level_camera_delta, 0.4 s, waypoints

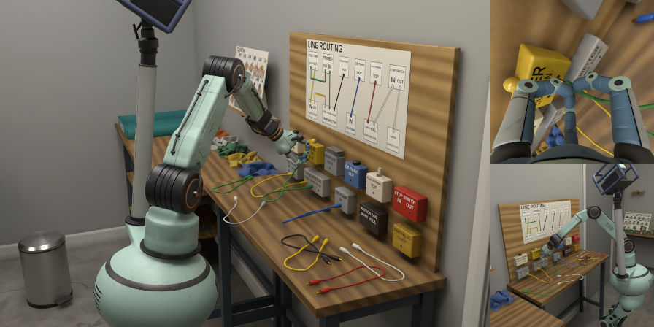R 209 566 1850, 68 71 19, -68 71 -19, 5, tips 0 -6 127, 13 2 132, -12 2 132. Base. Camera 714, -1 29 96, 100 2 0

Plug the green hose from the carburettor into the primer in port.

R505503503500497500495t500500500i488498492m512498492
